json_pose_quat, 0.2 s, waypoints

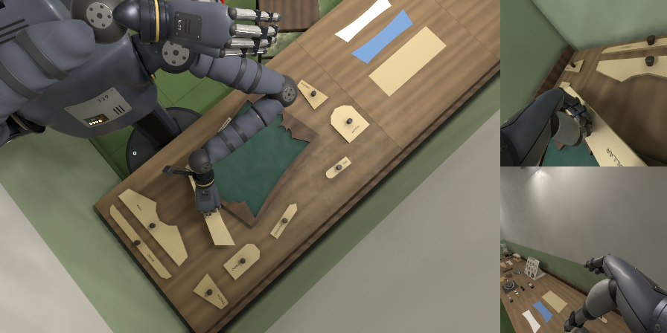R 210 352 699, -25 73 -64, 79 54 30, 96, tips 15 -12 123, 21 106 124, 4 106 125, -13 107 122, -28 104 102. L 403 111 80, 0 0 -100, -93 37 0, 10, tips 15 -34 124, 21 -60 125, 3 -59 126, -12 -53 122, -28 -55 109. Camera 524 212 1181, -15 8 -99, 43 91 1
{"right": {"position": [0.210, 0.352, 0.699], "rotation": [0.289, -0.367, -0.827, -0.312], "gripper": 0.096, "thumb": [0.015, -0.012, 0.123], "index": [0.021, 0.106, 0.124], "middle": [0.004, 0.106, 0.125], "ring": [-0.013, 0.107, 0.122], "little": [-0.028, 0.104, 0.102]}, "left": {"position": [0.403, 0.111, 0.080], "rotation": [0.001, -0.560, 0.829, 0.000], "gripper": 0.010, "thumb": [0.015, -0.034, 0.124], "index": [0.021, -0.060, 0.125], "middle": [0.003, -0.059, 0.126], "ring": [-0.012, -0.053, 0.122], "little": [-0.028, -0.055, 0.109]}}

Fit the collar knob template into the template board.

{"left": {"position": [0.405, 0.142, 0.081], "rotation": [0.001, -0.512, 0.859, 0.000], "gripper": 0.000, "thumb": [0.017, -0.053, 0.117], "index": [0.020, -0.048, 0.121], "middle": [0.004, -0.052, 0.123], "ring": [-0.012, -0.052, 0.122]}}
